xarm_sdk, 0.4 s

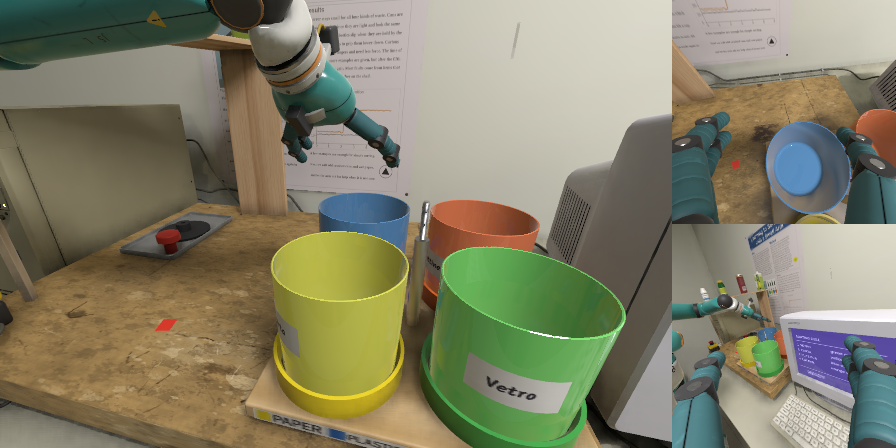R 346 -343 304, 54 84 -7, 83 -55 -13, 126, tips 0 -75 146, 12 74 147, -12 74 147. L 555 247 211, 76 8 -64, 7 -100 -3, 118, tips 0 68 146, 12 -67 147, -12 -68 147. Base. Head 30 23. Camera 188 47 282, 80 46 -39, 50 -86 0
right.set_servo_cartesian([345.9, -342.9, 303.8, -118.3, -81.2, -4.9])
right.set_gripper_position(850)
right.move_thumb(0.0, -74.9, 145.6)
right.move_index(11.5, 73.6, 146.7)
right.move_middle(-11.5, 73.6, 146.7)
left.set_servo_cartesian([555.2, 247.5, 211.1, -177.5, -50.0, 2.3])
left.set_gripper_position(797)
left.move_thumb(0.0, 68.0, 145.9)
left.move_index(11.5, -67.1, 147.1)
left.move_middle(-11.5, -67.6, 147.2)
base.move(0.0, 0.0, 0.0)
head.move(30.2, 23.0)

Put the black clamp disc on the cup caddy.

left.set_servo_cartesian([572.9, 300.3, 176.6, -177.4, -48.4, 18.6])
left.set_gripper_position(618)
left.move_thumb(0.0, 57.5, 146.0)
left.move_index(11.5, -49.5, 146.9)
left.move_middle(-11.5, -49.9, 146.9)
head.move(30.2, 22.9)
